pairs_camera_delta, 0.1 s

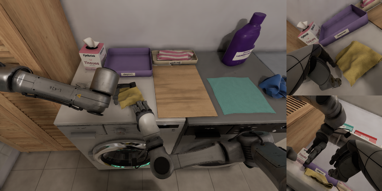R -28 59 588, -29 -39 87, -13 -89 -44, 12, tips 16 37 134, 25 65 135, 6 65 135, -11 65 131. L -131 12 658, 1 67 75, 28 71 -64, 22, tips 14 -24 134, 16 -77 136, 7 -47 80, -11 -43 71. Base. Head 0 49. Camera 547, 0 -66 -75

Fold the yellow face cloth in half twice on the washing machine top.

R: position x=+0 y=+0 z=+0 rotation rx=+0.0 ry=+0.0 rz=+0.0 grip=-1 thumb thumb_x=+0 thumb_y=+0 thumb_z=+0 index index_x=+0 index_y=+0 index_z=+0 middle middle_x=+0 middle_y=+0 middle_z=+0 ring ring_x=+0 ring_y=+1 ring_z=+0 | L: position x=+15 y=+5 z=+12 rotation rx=-0.6 ry=-4.3 rz=-4.9 grip=+4 thumb thumb_x=+0 thumb_y=+4 thumb_z=+0 index index_x=+0 index_y=-4 index_z=+0 middle middle_x=+0 middle_y=+0 middle_z=+0 ring ring_x=+0 ring_y=+0 ring_z=-1 | base forward=+0 left=+0 turn_left=+0.0
